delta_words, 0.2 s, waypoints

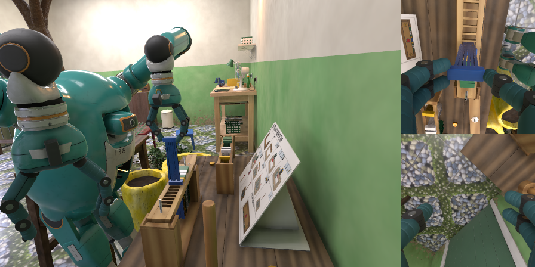R -219 213 315, -1 100 0, 81 0 58, 84, tips 0 -51 145, 12 50 147, -12 50 147. L -101 188 643, 2 100 0, -99 2 16, 38, tips 0 26 145, 12 -28 147, -12 -29 146. Base. Camera 504, -2 28 96, 100 6 0

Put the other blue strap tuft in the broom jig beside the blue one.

R up 2 tipaway 0 open 1t500500500i500500500m500501500 L down 10 tipaway 0 close 15t500490497i500511497m500505499 B500500500
